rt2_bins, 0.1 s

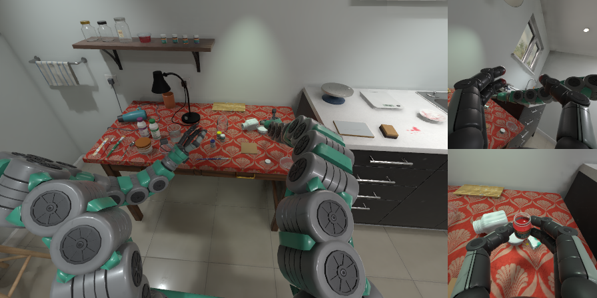R 972 -145 124, 92 6 -39, 11 -99 10, 21, tips 0 -20 145, 12 18 146, -12 19 147. L 599 161 304, 61 -61 50, -79 -49 37, 55, tips 0 37 145, 12 -36 147, -12 -36 147. Camera 33 9 738, 74 8 -67, 11 -99 0

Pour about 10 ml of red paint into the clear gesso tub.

0 134 127 125 117 126 133 242 128 128 128 128 128 128 128 128 128 128 128 128 128 128 128 143 128 128 128 128 128 128 128 128 128
